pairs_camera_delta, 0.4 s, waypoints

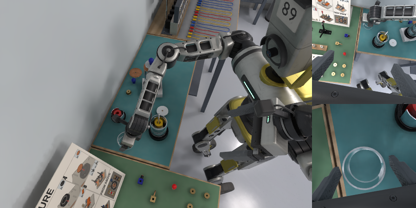R -139 161 884, -36 42 83, 25 -81 52, 92. L 184 72 478, -55 27 79, 35 -79 51, 110. Base. Camera 867, -1 -54 -84

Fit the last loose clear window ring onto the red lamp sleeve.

R: position x=+0 y=+0 z=+0 rotation rx=+0.2 ry=+0.1 rz=+0.5 grip=-29 | L: position x=+1 y=+0 z=+0 rotation rx=-0.1 ry=+0.0 rz=-0.2 | base forward=+0 left=+0 turn_left=+0.0
